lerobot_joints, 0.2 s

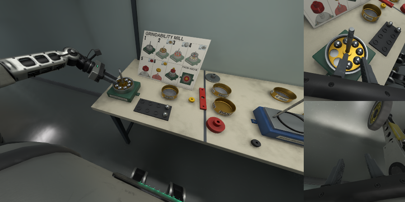R joints -39 15 6 77 -141 33 -55, 94 -328 488, 18 11 -98, -50 87 0, 50. L joints 62 78 -74 83 -51 57 -72, 481 375 914, 35 -61 -71, -87 -50 0, 30. Torso joints 403. Base. Camera 113 25 1272, 61 21 -76, 33 -94 0
{"right_j1.pos": -38.7, "right_j2.pos": 15.3, "right_j3.pos": 5.5, "right_j4.pos": 77.5, "right_j5.pos": -141.3, "right_j6.pos": 33.4, "right_j7.pos": -55.0, "right_grip.pos": 46, "left_j1.pos": 62.4, "left_j2.pos": 77.6, "left_j3.pos": -74.3, "left_j4.pos": 83.2, "left_j5.pos": -50.9, "left_j6.pos": 57.1, "left_j7.pos": -72.1, "left_grip.pos": 27, "t1.pos": 402.9, "forward.pos": 0.0, "left.pos": 0.0, "turn_left.pos": 0.0}

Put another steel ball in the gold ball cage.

{"right_j1.pos": -38.7, "right_j2.pos": 15.3, "right_j3.pos": 5.5, "right_j4.pos": 77.5, "right_j5.pos": -141.3, "right_j6.pos": 33.4, "right_j7.pos": -55.0, "right_grip.pos": 46, "left_j1.pos": 62.1, "left_j2.pos": 82.5, "left_j3.pos": -74.4, "left_j4.pos": 94.2, "left_j5.pos": -53.2, "left_j6.pos": 53.7, "left_j7.pos": -67.0, "left_grip.pos": 27, "t1.pos": 402.9, "forward.pos": 0.0, "left.pos": 0.0, "turn_left.pos": 0.0}
